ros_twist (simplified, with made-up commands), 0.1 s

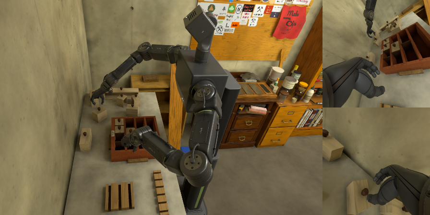R 579 -342 139, 0 0 -100, 100 0 0, 35, tips 13 16 105, 20 63 105, 6 63 106, -9 34 55, -18 33 50. L 384 157 229, 0 0 -100, -53 85 -1, 30, tips 12 -18 104, 20 -60 105, 5 -61 105, -9 -34 56, -18 -33 50. Base. Camera 430 903 1068, -18 -77 -61, -98 16 9

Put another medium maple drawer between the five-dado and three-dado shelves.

right_twist: {linear: {x: -0.002, y: 0.008, z: -0.092}, angular: {x: 0.00, y: 0.00, z: 0.00}}
right_gripper: {position: 0.035}
right_thumb: {thumb_x: 0.000, thumb_y: 0.000, thumb_z: 0.000}
right_index: {index_x: 0.000, index_y: 0.000, index_z: 0.000}
right_middle: {middle_x: 0.000, middle_y: 0.000, middle_z: 0.000}
right_ring: {ring_x: 0.000, ring_y: 0.000, ring_z: 0.000}
right_little: {little_x: 0.000, little_y: 0.000, little_z: 0.000}
left_twist: {linear: {x: 0.000, y: 0.004, z: -0.002}, angular: {x: 0.00, y: 0.00, z: 0.00}}
left_gripper: {position: 0.030}
left_thumb: {thumb_x: 0.000, thumb_y: 0.000, thumb_z: 0.000}
left_index: {index_x: 0.000, index_y: 0.000, index_z: 0.000}
left_middle: {middle_x: 0.000, middle_y: 0.000, middle_z: 0.000}
left_ring: {ring_x: 0.000, ring_y: 0.000, ring_z: 0.000}
left_little: {little_x: 0.000, little_y: 0.000, little_z: 0.000}
cmd_vel: {linear: {x: 0.000, y: 0.000}, angular: {z: 0.00}}
